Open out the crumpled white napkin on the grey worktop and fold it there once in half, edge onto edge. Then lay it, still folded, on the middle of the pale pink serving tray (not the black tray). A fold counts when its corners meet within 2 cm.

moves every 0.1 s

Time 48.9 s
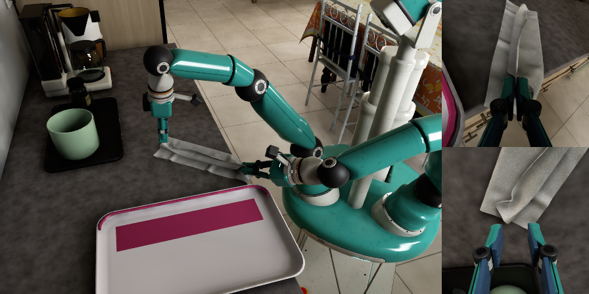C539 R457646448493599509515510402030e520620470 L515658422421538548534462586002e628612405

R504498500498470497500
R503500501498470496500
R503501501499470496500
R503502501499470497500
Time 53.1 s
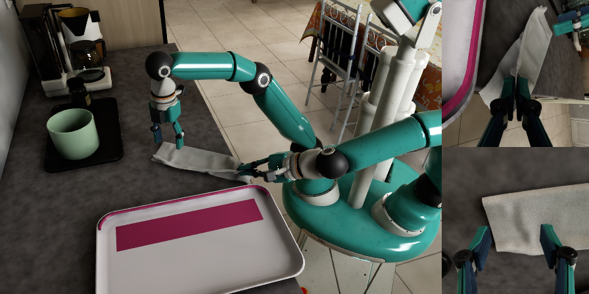C539 R460653446499600501591501459059e522618475 L514657420420545540484420557002e629611407

R501517495500493500500
R500514497
R501510499
hold
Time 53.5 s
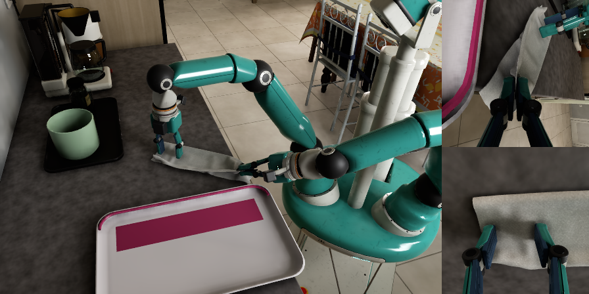C539 R460660444499600501594501467046e524617476 L514657420420545540484420557002e629611407

R500502500
hold
hold
hold
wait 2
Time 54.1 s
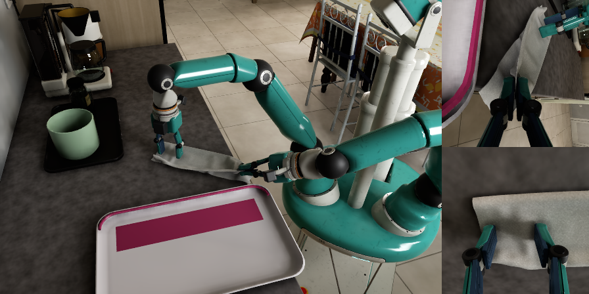C539 R461660444499600500594501466046e524617476 L514657420420545540484420557002e629611407

hold
hold
hold
hold
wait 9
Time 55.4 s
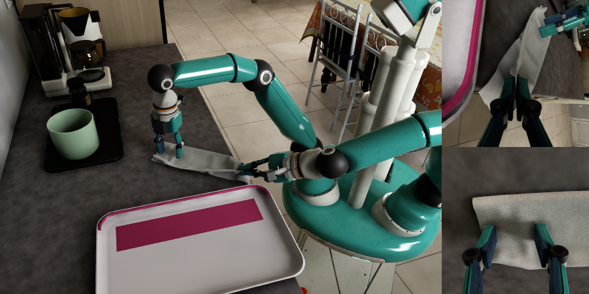C539 R461660444499600500594501466046e524617476 L514657420420545540484420557002e629611407

hold
hold
hold
hold
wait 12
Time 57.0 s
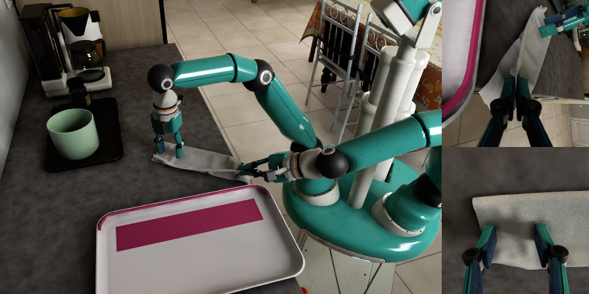C539 R461660444499600500594501466046e524617476 L514657420420545540484420557002e629611407

hold
hold
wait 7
R500502500500500499460 L491498503502502503500
R500502500500500499490 L483497505504504505500
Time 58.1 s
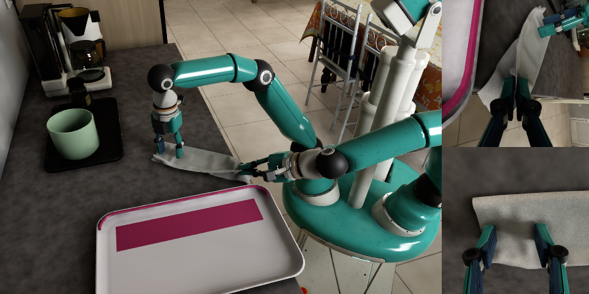C539 R461660444499600500594501466046e524617476 L513657420420543542486419556002e628612406

R500502500500500500490 L486498504503504504500
R500503500500500500490
R500503500500500499490
R499503501500500499490
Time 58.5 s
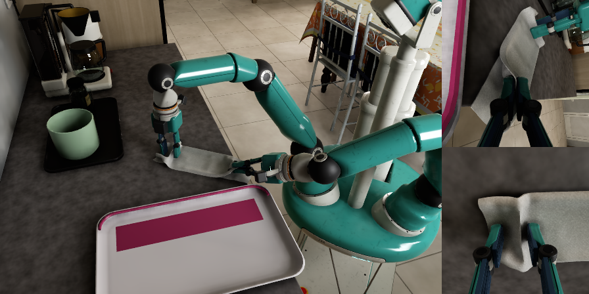C539 R461660444499600500594501466027e524617476 L509656421420539545491417555002e624614406

R500504500500500499490
R500504500501500499490
R500504500501500499492
R500503500500500499494
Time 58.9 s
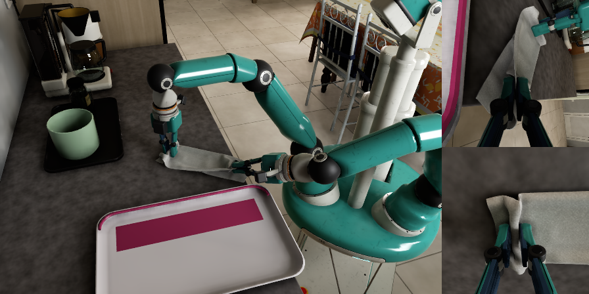C539 R460660445499600501594501466009e524617476 L509656421420539545491417555002e624614406

hold
hold
hold
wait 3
L500499500500500500514
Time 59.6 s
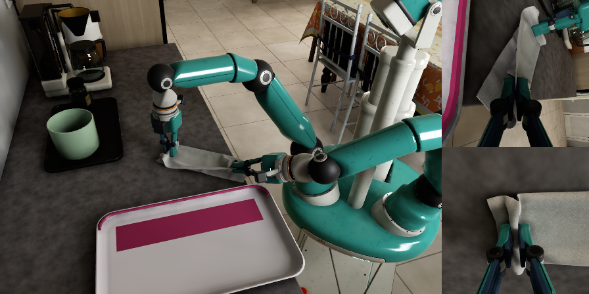C539 R460660444499600500594501466007e524617476 L509656421420539545491417555002e624614406

hold
hold
hold
hold
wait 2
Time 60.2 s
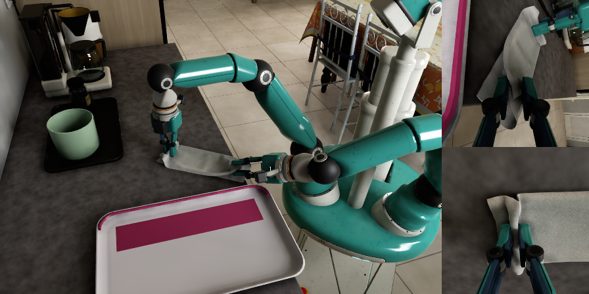C539 R460660444499600500594501467007e524617476 L509656421420539545491417555016e624614406

L504497497
L510495493
L516493489500499500500
L519493489501498499500
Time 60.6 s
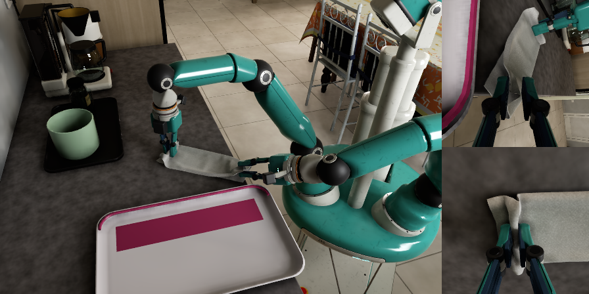C539 R460660444499600500594501467007e524617476 L515654418419539545490417555016e628612405

L524497491502497499500
L529502495503497500500
L527507503504496501500
L521510509505496502500
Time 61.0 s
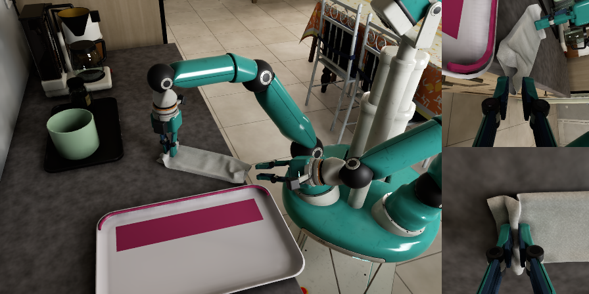C539 R461660444499600500594501467007e524617476 L526656417417536542488414549016e639609405

L514512512505497502500
L510512511504497502500
L505508508503498502500
hold
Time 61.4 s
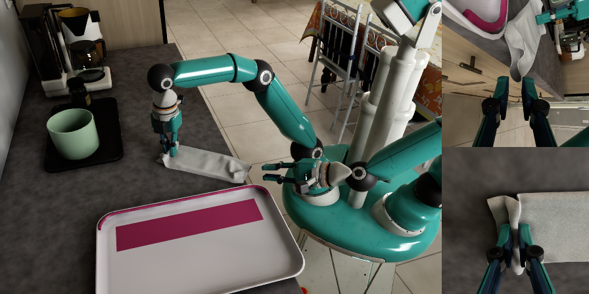C539 R461660444499600500594501467007e524617476 L530660421414531541489411544016e642608406

hold
hold
hold
hold
hold
hold
L500499500
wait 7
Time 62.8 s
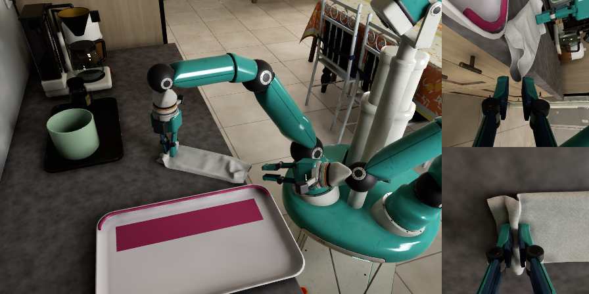C539 R461660444499600500594501467007e524617476 L530660421414531541489411544016e642608406

hold
hold
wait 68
L499500501483506508538
L498500502466512517500
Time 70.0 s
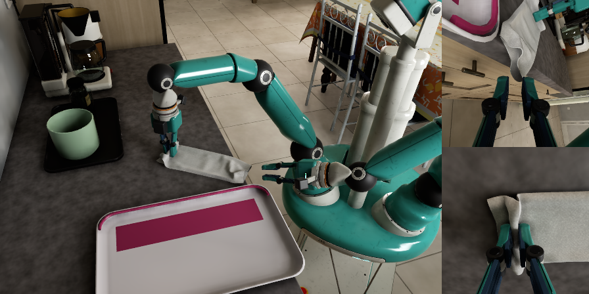C539 R461660444499600500594501467007e524617476 L529661421414531541499419559016e642608406

L497501503460514520500
L497501503460514521500
L497501503460514521500
L498500503460514521500
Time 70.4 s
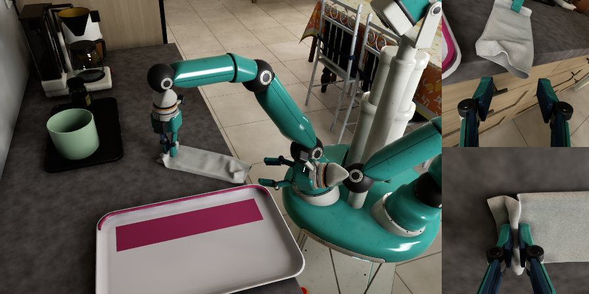C539 R461660444499600500594501467007e524617476 L528661422413528541533471590054e640608406

L498500503460513521500
L497501503460513521500
L497501503460513521500
L497500502459512521500
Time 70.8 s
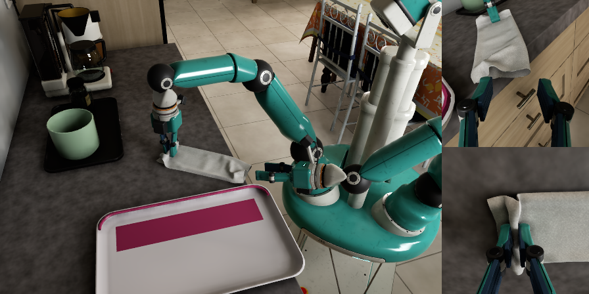C539 R461660444499600500594501467007e524617476 L527662424413526541549538579054e639609406

L498501502459512521500
L498501503459512520500
L498501503460512520500
L496500503462511520500
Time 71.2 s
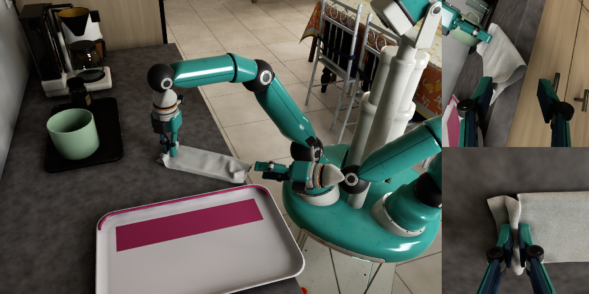C539 R461660444499600500594501467007e524617476 L527662425413525541542582538054e638609406

L489501506476507513500
L482501509
L481501509
L483500507
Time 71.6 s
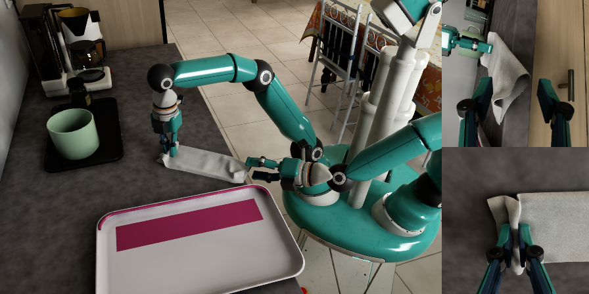C539 R461660444499600500594501467007e524617476 L519663428412524542534593517054e632610407

L488499506500500500500
L492499505
L496499502
hold
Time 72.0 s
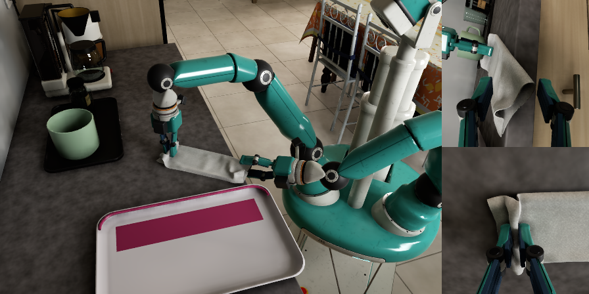C539 R461660444499600500594501467007e524617476 L516663430412524542534593517054e628611408

hold
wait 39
L500499500500500500460
L500499500500500500460
L500499500500500500460
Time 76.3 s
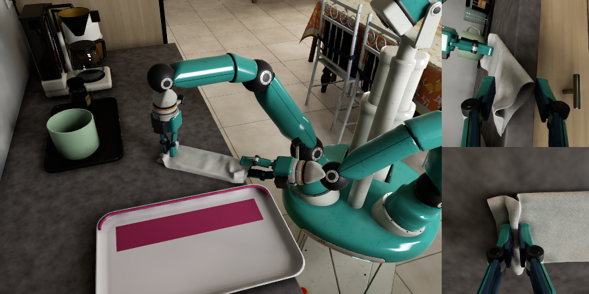C539 R461660444499600500594501467007e524617476 L517663430412524542534593517048e628611408

L500499500500500500460
L499499500500500500464
hold
hold
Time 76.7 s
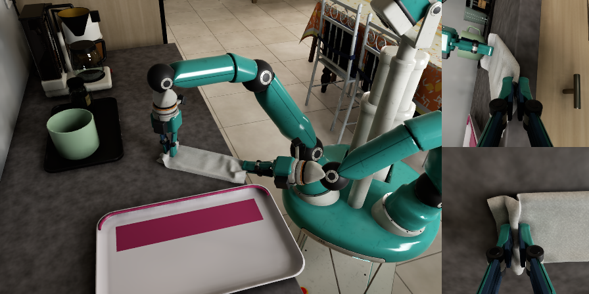C539 R461660444499600500594501467007e524617476 L516663429412524542534593517003e628611408

hold
hold
hold
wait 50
R502489498499500502500 L501485498500501500500
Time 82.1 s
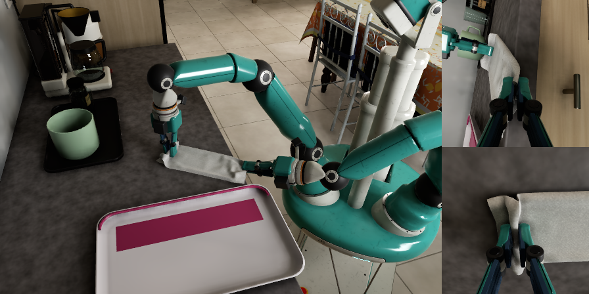C539 R461660444499600500594501467007e524617476 L516663429412524542534593517003e628611408

R505475496499500505500 L502470496500503500500
R506464494498499507500 L504462493499503500500
R505463491497499507500 L504462492499502500500
R502463489497498507500 L501462491
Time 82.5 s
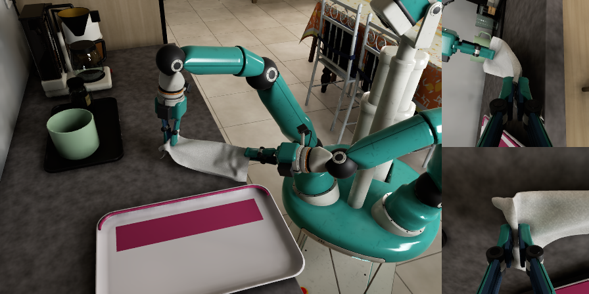C539 R463645441489599496594509468007e527615476 L518647426414525545534593515003e634609408

R500464485497497508500 L500464489500499499500
R498471475496495509500 L500471483499495499500
R498481464496494510500 L500480477498491499500
R498490456495493510500 L500487472497489499500
